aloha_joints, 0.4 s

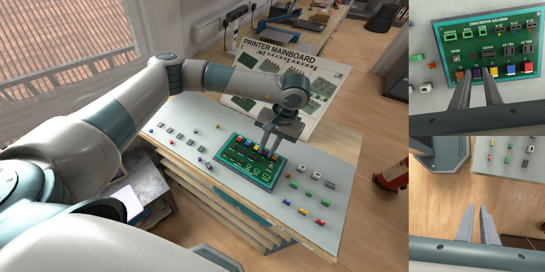R joints 109 74 -83 144 -66 101 -9, 343 -341 1088, 0 0 -100, 99 -16 0, 13. L joints 79 17 -86 102 -100 92 -104, 547 -5 893, 0 0 -100, 16 99 0, 23. Torso joints 706. Base. Camera 123 32 1425, 56 28 -78, 45 -90 0
[1.380, 0.290, -1.508, 1.786, -1.752, 1.612, -1.814, 0.18, 1.903, 1.289, -1.447, 2.505, -1.155, 1.757, -0.153, 0.10, 0.706, 0.000, 0.000, 0.000]

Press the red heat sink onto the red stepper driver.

[1.398, 0.302, -1.493, 1.806, -1.729, 1.628, -1.800, 0.18, 1.903, 1.288, -1.447, 2.505, -1.155, 1.756, -0.152, 0.10, 0.706, 0.000, 0.000, 0.000]
